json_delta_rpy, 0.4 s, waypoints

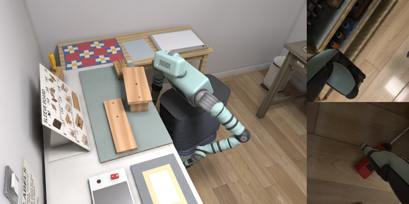R 201 -411 102, 53 -58 -62, -42 46 -78, 24, tips 46 87 63, 22 121 81, 5 127 88. L 264 319 339, -28 12 -95, -88 38 30, 0, tips 18 -37 68, 15 -39 104, 5 -37 62. Base. Camera 1049 866 1867, -43 -57 -70, -82 57 5

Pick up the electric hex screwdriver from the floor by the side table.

{"right": {"position": {"x": 3.3, "y": 2.8, "z": 3.6}, "rotation": {"roll": 0.6, "pitch": -0.1, "yaw": 0.0}, "grip": 0.29, "thumb": {"thumb_x": -0.6, "thumb_y": 0.4, "thumb_z": 0.1}, "index": {"index_x": 0.3, "index_y": 0.1, "index_z": -0.7}, "middle": {"middle_x": -3.6, "middle_y": 1.9, "middle_z": -3.2}}, "left": {"position": {"x": 0.0, "y": 0.0, "z": 0.2}, "rotation": {"roll": 0.1, "pitch": -0.2, "yaw": 0.0}, "thumb": {"thumb_x": 0.0, "thumb_y": -0.3, "thumb_z": 0.1}, "index": {"index_x": -0.7, "index_y": -1.0, "index_z": 0.3}, "middle": {"middle_x": 0.0, "middle_y": 0.0, "middle_z": -0.1}}, "base": {"forward": 0.1, "left": -0.4, "turn_left": 0.1}}
